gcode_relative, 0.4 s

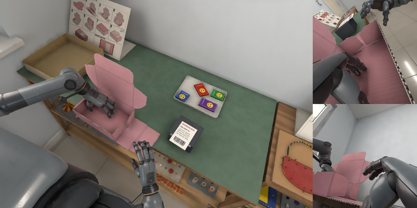R 329 -128 33, 60 74 -30, 45 0 89, 83, tips 16 -3 123, 28 96 125, 6 96 125, -17 96 121. L 451 122 18, 1 -1 -100, -16 99 -1, 84, tips 17 4 123, 28 -96 125, 6 -95 124, -17 -97 121. Base. Camera 90 -268 773, 56 18 -81, 39 -92 7

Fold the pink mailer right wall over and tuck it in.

T1 G91 G1 X-0.4 Y0.0 Z-3.5 A0.0 B0.0 C0.0 S82.7
T2 G91 G1 X0.0 Y0.0 Z0.0 A0.0 B0.0 C0.0 S82.2
